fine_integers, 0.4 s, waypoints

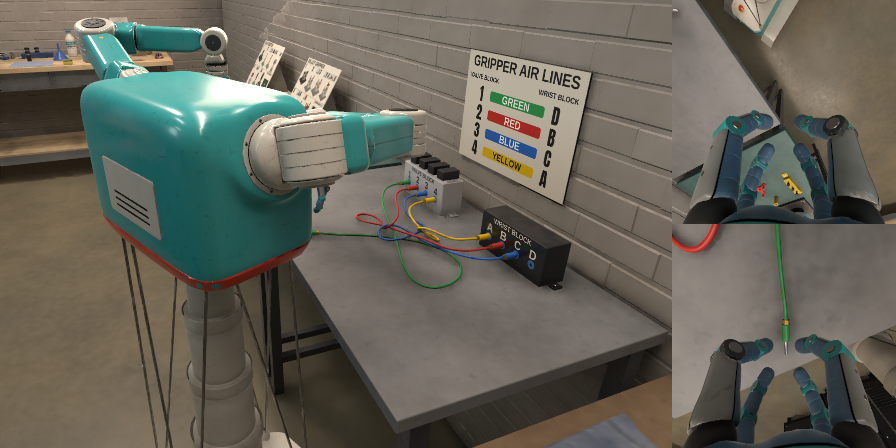R 359 79 87, -2 3 -100, -99 13 2, 37, tips 0 -25 124, 25 0 123, 0 25 123, -25 0 123. L 331 419 249, -1 0 -100, -99 15 1, 36, tips 0 25 123, 25 0 123, 0 -25 123, -25 0 123. Base. Camera -443 -809 614, 64 63 -44, 71 -71 0
35929,7922,8657,-20670,23623,529,3666,0,-2518,12354,2509,0,12340,0,2487,12322,-2521,0,12334,33105,41917,24933,20435,-23743,-83,3591,0,2470,12304,2492,0,12315,0,-2461,12295,-2479,0,12295,0,0,0

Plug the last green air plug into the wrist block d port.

36688,6182,1332,-20768,23529,547,3665,0,-2512,12370,2555,0,12329,0,2479,12327,-2548,0,12372,33101,41924,24930,20435,-23743,-83,3617,0,2471,12377,2553,0,12298,0,-2452,12299,-2480,0,12266,-7,0,1
